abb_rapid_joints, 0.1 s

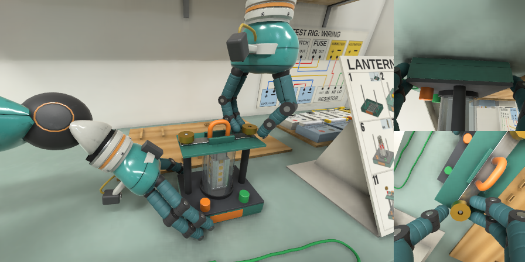R joints 111 65 -105 113 105 -67 29, 413 -184 975, 0 0 -100, 82 57 1, 27, tips 0 -22 145, 12 21 146, -12 22 146. L joints 71 39 -80 95 -83 34 54, 417 -76 844, -2 -72 -70, 100 -3 0, 122, tips 0 71 145, 12 -69 147, -12 -69 147. Torso joints 486. Base. Head -16 24. Camera 197 -25 1077, 88 -25 -41, -27 -96 0
T_ROB_R: MoveAbsJ [111.4,65.1,-104.5,113.3,104.9,-67.1,29.1], vmax, fine, tool0;
T_ROB_R: g_MoveTo 26.6;
T_ROB_R: Set_thumb [0.0,-22.1,145.0];
T_ROB_R: Set_index [11.5,21.0,146.3];
T_ROB_R: Set_middle [-11.5,22.1,146.1];
T_ROB_L: MoveAbsJ [71.2,38.9,-79.9,94.7,-83.0,34.2,54.4], vmax, fine, tool0;
T_ROB_L: g_MoveTo 122.5;
T_ROB_L: Set_thumb [0.0,71.0,145.5];
T_ROB_L: Set_index [11.5,-68.7,146.6];
T_ROB_L: Set_middle [-11.5,-68.5,146.6];
Set_torso [485.5];
Set_base [0.0,0.0,0.0];
Set_head [-15.9,24.0];

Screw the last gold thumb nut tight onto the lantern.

T_ROB_R: MoveAbsJ [111.3,65.1,-104.5,113.2,104.8,-67.1,28.7], vmax, fine, tool0;
T_ROB_R: g_MoveTo 30.0;
T_ROB_R: Set_thumb [0.0,-23.6,145.3];
T_ROB_R: Set_index [11.5,22.2,146.6];
T_ROB_R: Set_middle [-11.5,22.6,146.9];
T_ROB_L: g_MoveTo 114.9;
T_ROB_L: Set_thumb [0.0,67.0,145.5];
T_ROB_L: Set_index [11.5,-63.9,146.6];
T_ROB_L: Set_middle [-11.5,-63.7,146.6];
